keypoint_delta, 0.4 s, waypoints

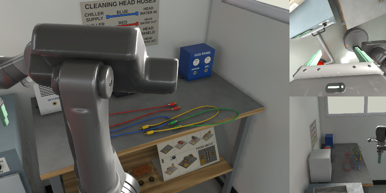R -493 500 618, 0 100 0, 99 0 11, 110. Base. Camera 802, 0 54 84, 100 0 0

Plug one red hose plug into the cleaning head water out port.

R502500501499500500499501500 B527427536
